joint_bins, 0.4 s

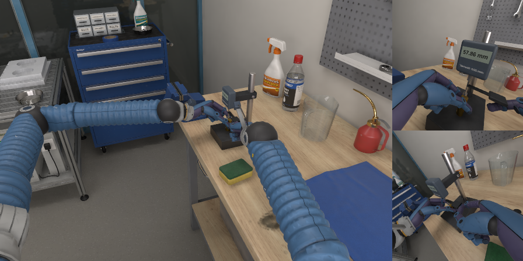R joints 101 -4 -85 75 -87 36 -100, 674 499 108, -49 74 -47, 87 43 -23, 0, tips 35 90 107, 29 118 142, 5 30 68, -9 29 62. L joints -31 86 42 113 38 -30 115, 743 603 75, 71 -50 -50, -64 -74 -18, 8, tips 17 -22 145, 16 -53 143, 6 -37 67, -9 -36 58. Torso joints 230. Camera 344 -250 655, 25 80 -55, 95 -32 -3

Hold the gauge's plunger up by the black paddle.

128 128 128 128 128 128 128 0 128 128 128 128 128 128 128 128 128 128 128 128 128 125 129 130 129 127 125 0 128 128 128 128 128 128 128 128 128 128 128 128 128
